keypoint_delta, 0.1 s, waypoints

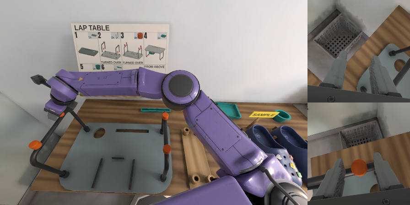R -402 367 289, -66 75 8, 12 0 99, 50. L -518 297 156, -29 82 49, 86 0 51, 40. Base. Head -16 47. Camera 620, 0 73 68, 100 0 0

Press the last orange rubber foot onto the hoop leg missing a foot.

R500498500500500500500501500 L501501501497499500498499499 B500500500 E505500
